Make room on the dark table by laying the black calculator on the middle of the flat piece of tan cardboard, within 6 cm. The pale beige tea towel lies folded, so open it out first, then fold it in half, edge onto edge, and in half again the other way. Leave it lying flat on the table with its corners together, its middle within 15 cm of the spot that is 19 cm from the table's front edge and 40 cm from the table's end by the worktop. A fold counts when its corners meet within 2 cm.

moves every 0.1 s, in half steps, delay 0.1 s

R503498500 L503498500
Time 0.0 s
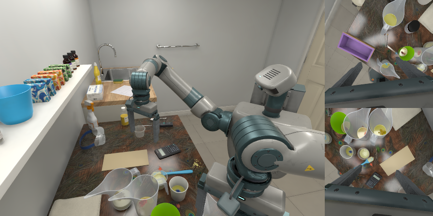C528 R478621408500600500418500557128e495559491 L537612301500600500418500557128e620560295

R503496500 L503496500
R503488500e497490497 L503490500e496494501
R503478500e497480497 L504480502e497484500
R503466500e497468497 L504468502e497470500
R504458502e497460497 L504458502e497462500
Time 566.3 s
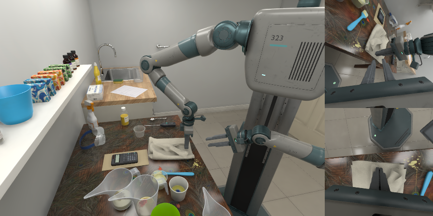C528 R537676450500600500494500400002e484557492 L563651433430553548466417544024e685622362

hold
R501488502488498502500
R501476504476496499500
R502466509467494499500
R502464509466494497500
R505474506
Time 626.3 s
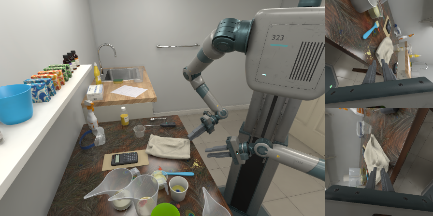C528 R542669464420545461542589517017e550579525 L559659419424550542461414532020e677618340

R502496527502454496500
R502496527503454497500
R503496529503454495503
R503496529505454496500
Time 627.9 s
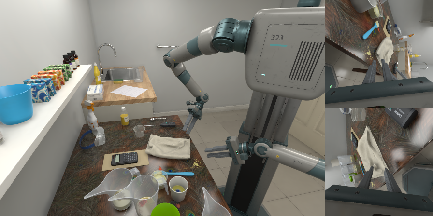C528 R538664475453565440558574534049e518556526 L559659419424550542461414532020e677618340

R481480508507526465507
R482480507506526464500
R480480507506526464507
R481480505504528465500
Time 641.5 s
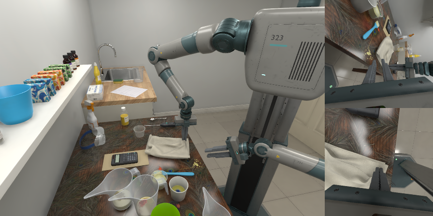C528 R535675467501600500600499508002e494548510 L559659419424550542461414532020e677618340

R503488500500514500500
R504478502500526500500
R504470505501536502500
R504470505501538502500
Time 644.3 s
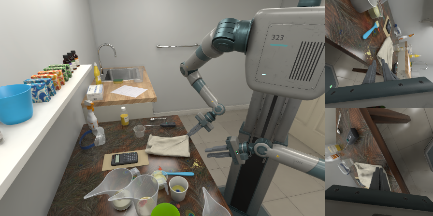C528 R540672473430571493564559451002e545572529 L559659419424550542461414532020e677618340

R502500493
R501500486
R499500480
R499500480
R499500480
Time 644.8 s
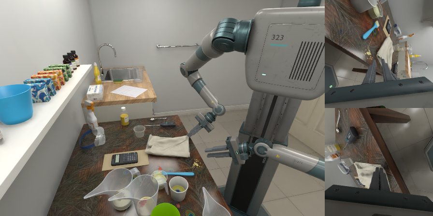C528 R540672472430571493564559451002e546573528 L559659419424550542461414532020e677618340

R499500480
R499500480
R500500482
R501498486
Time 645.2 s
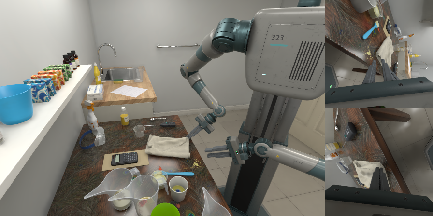C528 R540673468430571493564559451002e546575527 L559659419424550542461414532020e677618340

hold
R500498497
hold
hold
R501500502507502489500
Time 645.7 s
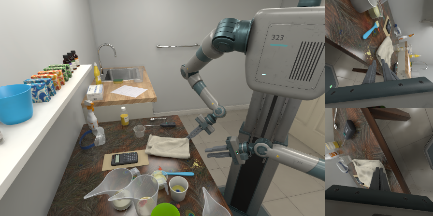C528 R540673466430571493564559451002e546576526 L559659419424550542461414532020e677618340

R501498504515504477500
R501498504523506468500
R501498504524506464500
R501498504524508464500
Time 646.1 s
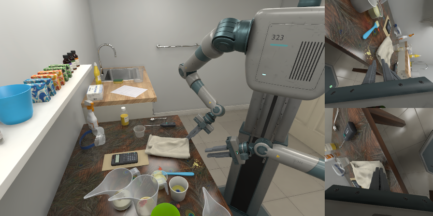C528 R540673467438578499570555454002e542574526 L559659419424550542461414532020e677618340

R504496505524508464500
R505496506524508464500
R505496506526506465500
R504498507529506473500
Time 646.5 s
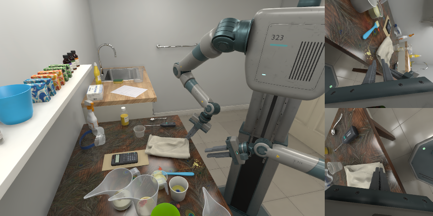C528 R540672468456589514579546458002e532573523 L559659419424550542461414532020e677618340

R504498507535506476500
R504500507537508479500
R504500507539508481500
R504500507540506482500
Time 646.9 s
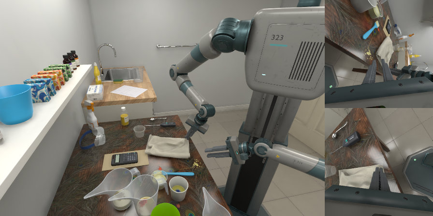C528 R540672469469591530583540463002e527578518 L559659419424550542461414532020e677618340

R504498507540506482500
R504498507539506481500e507554452
R502498506537506482500
R504498505525504487500
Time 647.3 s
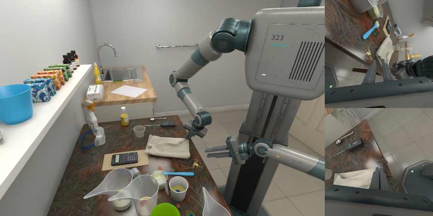C528 R540672471482583553587539469002e527587509 L559659419424550542461414532020e677618340

hold
hold
R501498502
hold
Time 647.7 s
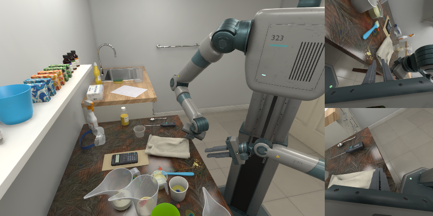C528 R540672471488577563589536472002e528591505 L559659419424550542461414532020e677618340

R500496500500502500500
R503488497497510500500
R506478498492520499500
R507472496487526500500
R507470496486528502500e485462529
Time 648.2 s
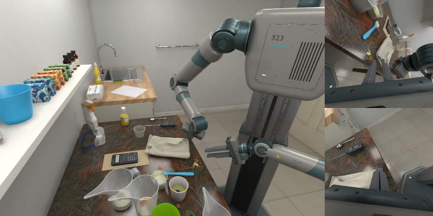C528 R540671471490578562588536468002e528590507 L559659419424550542461414532020e677618340

R509470495486528502500e471456524
R506468495484528500500
R509468495486528499500
R508470494486528499500
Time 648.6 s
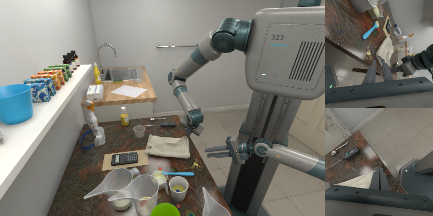C528 R541666470501583555580533449002e524583511 L559659419424550542461414532020e677618340

R507478496492520499500
hold
hold
hold
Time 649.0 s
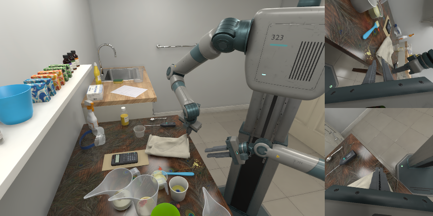C528 R542662469508587549573528438002e522577515 L559659419424550542461414532020e677618340

R510502499
R520504502
R527506504
R527506504
R520504502
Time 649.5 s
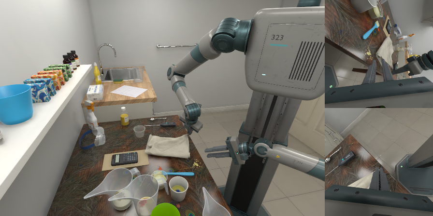C528 R544663470508587549573529438002e524578515 L559659419424550542461414532020e677618340

hold
hold
hold
R497508503502502499500
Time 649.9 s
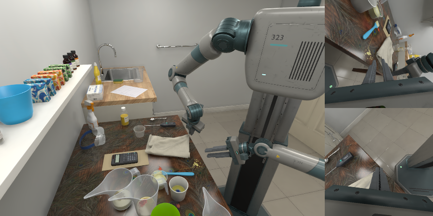C528 R547663470508587549573528438002e525579515 L559659419424550542461414532020e677618340

R492516506502504499500
R489524509503506497500
R491524511502506496500
R492524509502506496500e502504499
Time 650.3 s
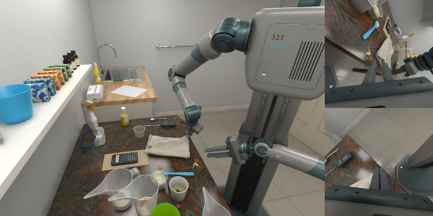C528 R545666471511586550572528436002e525579515 L559659419424550542461414532020e677618340

R491522508e503502500
R492520506502502499500
R492518506
R494518505
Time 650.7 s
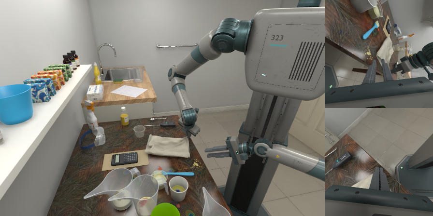C528 R543670472513585551571528435002e525579515 L559659419424550542461414532020e677618340

R493518504
hold
R498506501
hold
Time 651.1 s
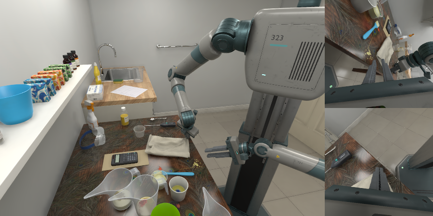C528 R542673473513585551571528435002e525580514 L559659419424550542461414532020e677618340

hold
hold
R503496500500500500516
R503494500
hold
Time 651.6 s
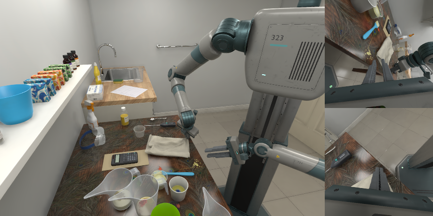C528 R542673473513585551571528435002e525580514 L559659419424550542461414532020e677618340

R503494500
R506486510
R511474519
R508468525498504501500
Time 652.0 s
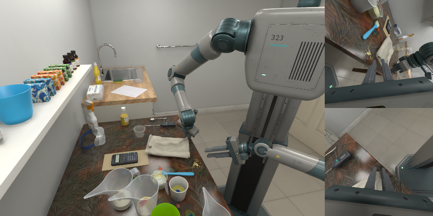C528 R542672473513585551571528435018e524579515 L559659419424550542461414532020e677618340

R504468523497510505504e497458531
R491472518492520509500e500452534
R482478510489526515506
R474482506486532517500
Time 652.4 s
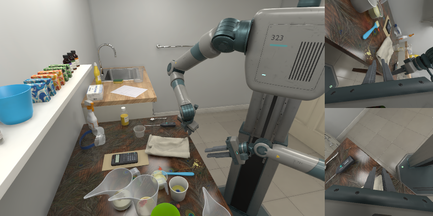C528 R542667478514587547565528429026e524572520 L559659419424550542461414532020e677618340

R471484503484534519504
R469484503484536519500
R469484503486536517503e518448534
R469484503486536517500
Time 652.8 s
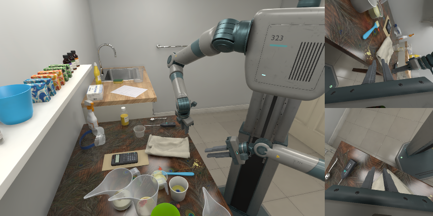C528 R537664478513592536546527415033e524562526 L559659419424550542461414532020e677618340

R469484503487534519504
R469484503486534520500
R469484503486534520503e563470538
R467484504484532519500e616498541
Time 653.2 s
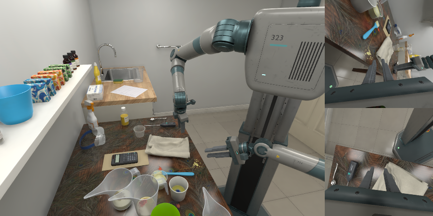C528 R531662479510596526524523406040e529554532 L559659419424550542461414532020e677618340

R470484505486532517500e646524534
R478486505490524513500e625530521
Re569520507
hold
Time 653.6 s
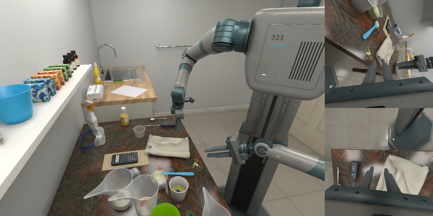C528 R526659480505598517505516401040e549555538 L559659419424550542461414532020e677618340

hold
R499500498
hold
R487500498497510503500e520512499
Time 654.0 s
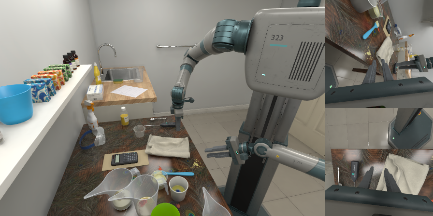C528 R525659480504598517505517401040e552556539 L559659419424550542461414532020e677618340

R467500499494524505500e545530494
R449502498490536506500e563546488
R441502498488540507500e567558480
R439502496488540507500e563566473
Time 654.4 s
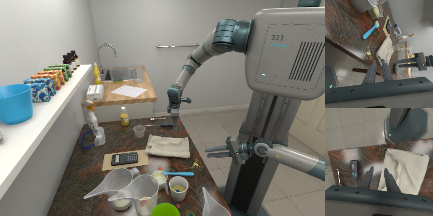C528 R521659479504599513493513401040e558560538 L559659419424550542461414532020e677618340

R439502496488540507500e558572464
R439502496488542507500e543566464
R441502495488542507505e525552468
R441504495491542508500
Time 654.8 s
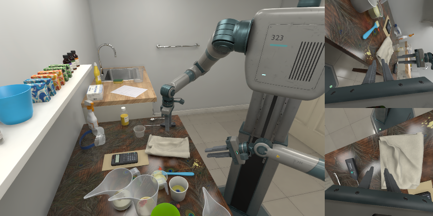C528 R509660479502600503466504406040e568571532 L559659419424550542461414532020e677618340

R444504495495542507504
R444506495498542504500
R445506494501542502506
R445506494500544500500e469546463
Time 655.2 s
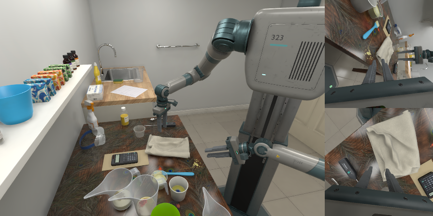C528 R499661478500600500443500418055e567578528 L559659419424550542461414532020e677618340

R447506493500544500505e471546462
R448506491500544500500e472544461
R448506491501542502500e468540462
R461504494501532502500
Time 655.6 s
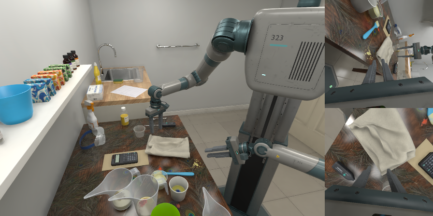C528 R490663477500600499425500433060e562586521 L559659419424550542461414532020e677618340

R479502497501518502500
hold
hold
hold
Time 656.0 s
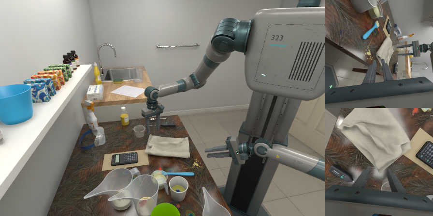C528 R485663476500600500417500445060e559590518 L559659419424550542461414532020e677618340

R496524501500514500483
R491546502500524500500
R491554502500524500500
R494544502
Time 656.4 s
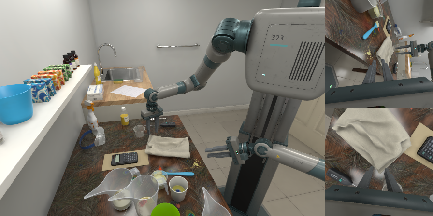C528 R484667477500600500413500450043e559592516 L559659419424550542461414532020e677618340

R498534501
R501528502
R503518500
hold
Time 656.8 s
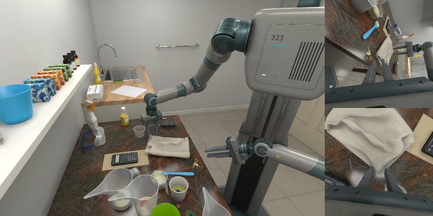C528 R483675477500600500411500455043e559595513 L559659419424550542461414532020e677618340

hold
hold
R502498499500500500490
hold
R499498498
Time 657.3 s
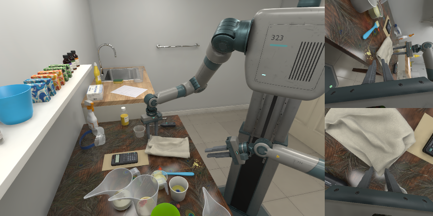C528 R483675477500600500411500455038e559595513 L559659419424550542461414532020e677618340

hold
R500498500500500500490
hold
hold
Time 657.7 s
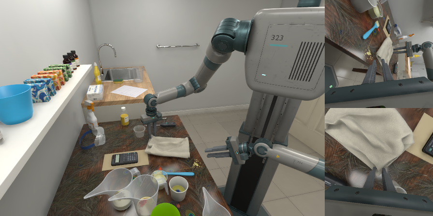C528 R483675477500600500411500455023e559595512 L559659419424550542461414532020e677618340

R502496499
R502496499500500500493
hold
R500498500
R500498500500500500493
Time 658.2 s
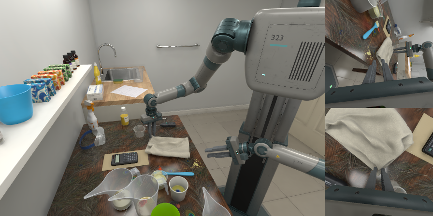C528 R483675477500600500411500455016e559595513 L559659419424550542461414532020e677618340

hold
R502498499501500502497
Re503506495
hold
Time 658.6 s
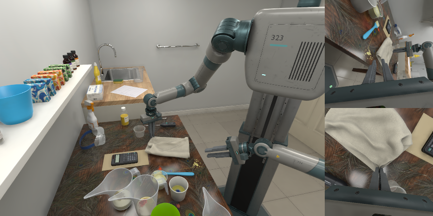C528 R483675477500600500411500455003e559595512 L559659419424550542461414532020e677618340

R502498499
hold
hold
hold
hold
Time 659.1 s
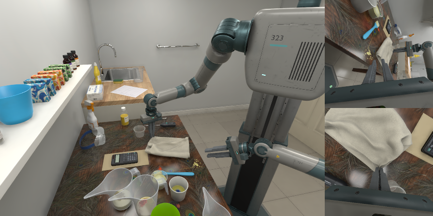C528 R483675476500600500411500455003e559596512 L559659419424550542461414532020e677618340

hold
hold
hold
hold
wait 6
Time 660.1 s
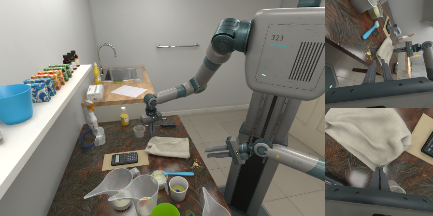C528 R483675476500600500411500455003e559596512 L559659419424550542461414532020e677618340

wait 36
R501496502
R500490503
R498484504
R498480504
R500482503
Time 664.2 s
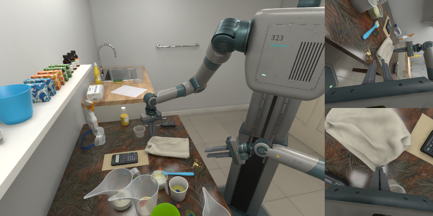C528 R482673477500600501411500455003e559595512 L559659419424550542461414532020e677618340

hold
R500494500
hold
hold
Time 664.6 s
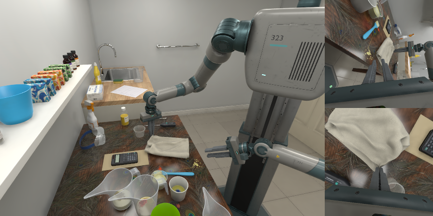C528 R482672477500600501411500455003e558594513 L559659419424550542461414532020e677618340

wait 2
R500504500
R497510500500500500511
R497510500
hold
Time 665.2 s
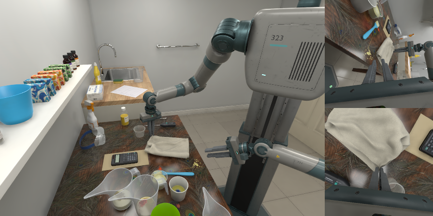C528 R482673477500600501411500455014e558594513 L559659419424550542461414532020e677618340

hold
hold
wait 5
R502496496
R501494492500500500495
